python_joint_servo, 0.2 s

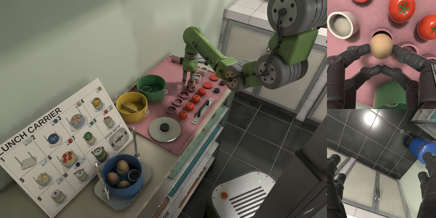R joints 32 -25 77 58 124 142 28, 408 -398 201, 0 0 -100, 42 91 0, 126, tips 18 -74 147, 18 74 147, -18 74 147, -18 -74 147. L joints 6 -4 39 60 143 113 109, 516 241 65, 6 1 -100, -88 47 -5, 30, tips 18 22 146, 18 -24 146, -18 -6 141, -18 6 141. Torso joints 842. Base. Camera -333 711 859, 64 -26 -72, -37 -93 0
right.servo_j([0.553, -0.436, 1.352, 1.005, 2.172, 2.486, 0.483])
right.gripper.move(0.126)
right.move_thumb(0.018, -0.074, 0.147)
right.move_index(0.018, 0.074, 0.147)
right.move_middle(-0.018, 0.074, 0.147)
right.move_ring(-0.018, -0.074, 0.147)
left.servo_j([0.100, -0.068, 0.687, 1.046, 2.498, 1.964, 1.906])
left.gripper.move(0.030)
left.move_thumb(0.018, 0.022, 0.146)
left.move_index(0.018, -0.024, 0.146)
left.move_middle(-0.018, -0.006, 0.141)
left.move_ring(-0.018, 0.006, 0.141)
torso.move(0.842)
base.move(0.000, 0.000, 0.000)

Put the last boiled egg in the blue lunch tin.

left.servo_j([0.100, -0.077, 0.714, 1.055, 2.475, 2.007, 1.883])
left.gripper.move(0.015)
left.move_thumb(0.018, 0.004, 0.140)
left.move_index(0.018, 0.001, 0.137)
left.move_middle(-0.018, 0.001, 0.137)
left.move_ring(-0.018, -0.001, 0.137)
